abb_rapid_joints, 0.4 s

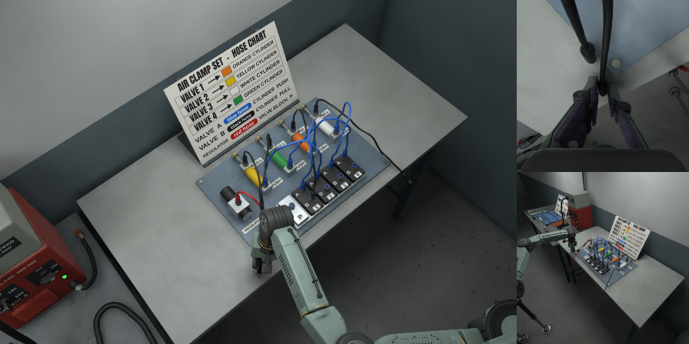R joints -85 101 90 83 -86 -96 25, 630 456 882, -9 25 -96, -39 -90 -20, 14. Torso joints 619. Base. Camera 185 543 2236, 48 -12 -87, -32 -95 -5
MoveAbsJ [-84.7,101.0,90.3,83.0,-86.0,-95.9,25.1], vmax, fine, tool0;
g_MoveTo 13.5;
Set_torso [618.8];
Set_base [0.0,0.0,0.0];

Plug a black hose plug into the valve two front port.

MoveAbsJ [-84.5,103.7,86.3,81.0,-88.3,-99.5,26.4], vmax, fine, tool0;
g_MoveTo 0.0;
